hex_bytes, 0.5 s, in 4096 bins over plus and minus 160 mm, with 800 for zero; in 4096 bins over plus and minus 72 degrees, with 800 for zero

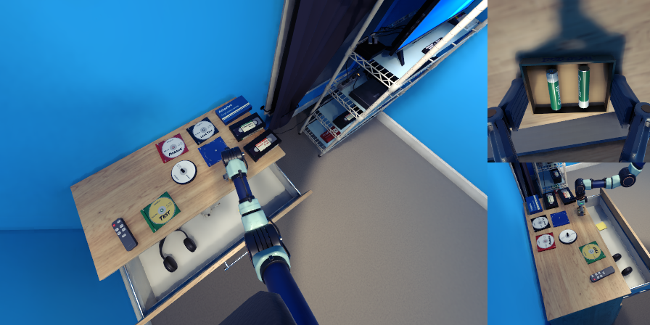R -42 789 235, 0 100 0, 92 0 38, 79. Base. Camera 1598, 0 93 36, 100 0 0

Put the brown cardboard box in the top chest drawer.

6D26FD5DA8067FB7C0502800800800
